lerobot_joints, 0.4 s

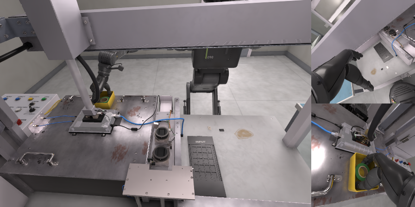R joints 109 94 -99 87 -104 60 -159, 423 -641 969, 0 0 -100, 91 -42 0, 61, tips 15 9 125, 24 86 125, 6 85 125, -10 42 56, -22 42 51. L joints 135 11 -64 99 99 -115 92, 301 -24 1278, 0 0 -100, -100 0 0, 96, tips 15 12 123, 21 -106 124, 4 -106 125, -13 -107 122, -28 -104 102. Torso joints 261. Camera 1096 -268 1488, -78 -11 -62, -9 99 -6
{"right_j1.pos": 109.0, "right_j2.pos": 94.4, "right_j3.pos": -99.3, "right_j4.pos": 87.4, "right_j5.pos": -103.8, "right_j6.pos": 60.5, "right_j7.pos": -159.5, "right_grip.pos": 64, "right_thumb_x.pos": 14.9, "right_thumb_y.pos": 8.9, "right_thumb_z.pos": 124.6, "right_index_x.pos": 23.8, "right_index_y.pos": 85.5, "right_index_z.pos": 125.4, "right_middle_x.pos": 6.3, "right_middle_y.pos": 85.2, "right_middle_z.pos": 125.3, "right_ring_x.pos": -10.2, "right_ring_y.pos": 42.2, "right_ring_z.pos": 56.2, "right_little_x.pos": -22.1, "right_little_y.pos": 41.6, "right_little_z.pos": 50.8, "left_j1.pos": 135.2, "left_j2.pos": 10.8, "left_j3.pos": -64.2, "left_j4.pos": 99.5, "left_j5.pos": 99.5, "left_j6.pos": -115.3, "left_j7.pos": 91.8, "left_grip.pos": 100, "left_thumb_x.pos": 15.0, "left_thumb_y.pos": 12.0, "left_thumb_z.pos": 123.1, "left_index_x.pos": 21.1, "left_index_y.pos": -105.6, "left_index_z.pos": 124.2, "left_middle_x.pos": 4.0, "left_middle_y.pos": -106.2, "left_middle_z.pos": 125.3, "left_ring_x.pos": -12.6, "left_ring_y.pos": -106.9, "left_ring_z.pos": 121.5, "left_little_x.pos": -28.2, "left_little_y.pos": -104.3, "left_little_z.pos": 102.2, "t1.pos": 261.3}

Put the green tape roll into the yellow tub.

{"right_j1.pos": 109.4, "right_j2.pos": 94.3, "right_j3.pos": -98.5, "right_j4.pos": 87.3, "right_j5.pos": -103.7, "right_j6.pos": 61.6, "right_j7.pos": -159.8, "right_grip.pos": 67, "right_thumb_x.pos": 15.0, "right_thumb_y.pos": 7.3, "right_thumb_z.pos": 124.6, "right_index_x.pos": 23.8, "right_index_y.pos": 85.6, "right_index_z.pos": 125.3, "right_middle_x.pos": 6.3, "right_middle_y.pos": 88.5, "right_middle_z.pos": 125.4, "right_ring_x.pos": -10.6, "right_ring_y.pos": 41.7, "right_ring_z.pos": 56.8, "right_little_x.pos": -21.8, "right_little_y.pos": 41.6, "right_little_z.pos": 50.7, "left_j1.pos": 135.2, "left_j2.pos": 10.8, "left_j3.pos": -64.2, "left_j4.pos": 99.5, "left_j5.pos": 99.5, "left_j6.pos": -115.3, "left_j7.pos": 91.8, "left_grip.pos": 100, "left_thumb_x.pos": 15.0, "left_thumb_y.pos": 12.0, "left_thumb_z.pos": 123.1, "left_index_x.pos": 21.1, "left_index_y.pos": -105.6, "left_index_z.pos": 124.2, "left_middle_x.pos": 4.0, "left_middle_y.pos": -106.2, "left_middle_z.pos": 125.3, "left_ring_x.pos": -12.6, "left_ring_y.pos": -106.9, "left_ring_z.pos": 121.5, "left_little_x.pos": -28.2, "left_little_y.pos": -104.3, "left_little_z.pos": 102.2, "t1.pos": 261.4}
